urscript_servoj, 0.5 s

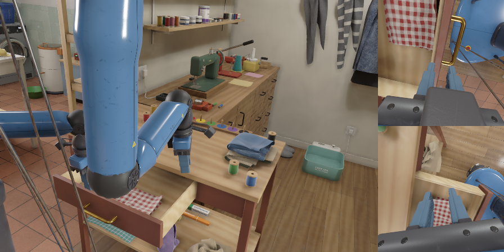R joints -6 -10 114 -6 -96 -109, 405 -203 920, 16 -9 -98, -91 -41 -11, 30. L joints -47 -22 111 -5 -84 -43, 254 55 843, 12 0 -99, -99 0 -12, 25. Torso joints 795. Base. Camera -302 -546 1419, 82 40 -42, 46 -88 7
servoj([-0.1090, -0.1699, 1.9983, -0.1035, -1.6798, -1.8962]) # right
rq_move(174) # right
servoj([-0.8260, -0.3789, 1.9313, -0.0851, -1.4693, -0.7431]) # left
rq_move(188) # left
set_torso([0.795])
set_base([0.000, 0.000, 0.0000])

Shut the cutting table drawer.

servoj([0.0840, -0.0726, 1.9071, -0.1312, -1.5925, -2.2846]) # right
servoj([-1.0154, -0.4010, 1.8499, -0.1312, -1.3666, -0.5442]) # left
set_base([0.000, 0.000, -0.0001])
